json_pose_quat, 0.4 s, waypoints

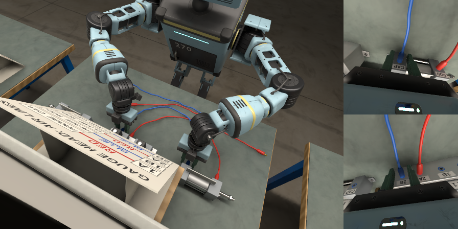R 636 -91 46, 22 0 -98, 0 100 0, 34. L 641 215 47, 21 -1 -98, 1 100 -1, 34. Base. Camera 920 220 739, -54 -19 -82, -43 90 8
{"right": {"position": [0.636, -0.091, 0.046], "rotation": [0.110, 0.002, 0.994, 0.001], "gripper": 0.034}, "left": {"position": [0.641, 0.215, 0.047], "rotation": [0.104, 0.005, 0.995, -0.003], "gripper": 0.034}, "base": [0.000, 0.000, 0.000]}

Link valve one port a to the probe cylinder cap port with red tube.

{"right": {"position": [0.628, -0.093, 0.065], "rotation": [0.109, 0.035, 0.993, -0.002]}, "left": {"position": [0.631, 0.223, 0.066], "rotation": [0.104, -0.042, 0.994, 0.002]}}
